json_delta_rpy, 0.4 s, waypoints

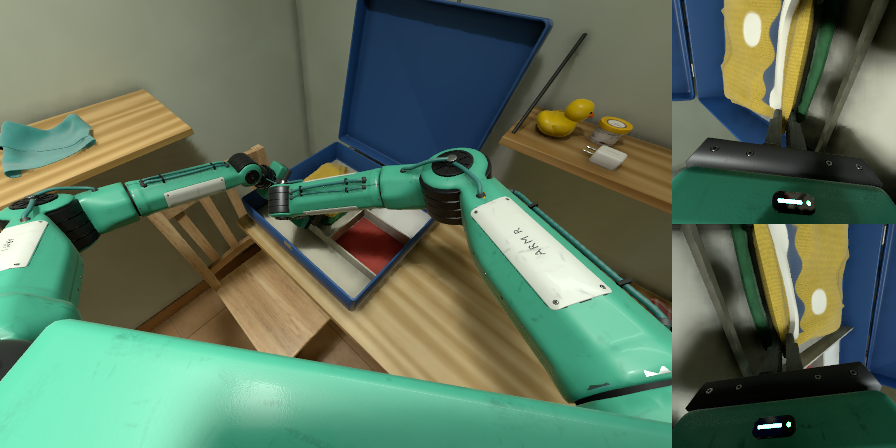R 633 131 57, 57 -33 -75, 62 -43 66, 7. L 715 246 59, 50 -42 -76, -62 44 -65, 7. Base. Head 9 52. Camera 130 15 647, 61 9 -79, 15 -99 0

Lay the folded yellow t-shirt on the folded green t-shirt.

{"right": {"position": {"x": -3.0, "y": 2.4, "z": -1.6}, "rotation": {"roll": -0.1, "pitch": 0.0, "yaw": 0.0}, "grip": 0.04}, "left": {"position": {"x": -3.5, "y": 2.3, "z": -1.9}, "rotation": {"roll": 0.0, "pitch": 0.1, "yaw": 0.0}}, "base": {"forward": 0.0, "left": 0.2, "turn_left": 0.1}, "head": {"pan": -0.2, "tilt": 0.0}}
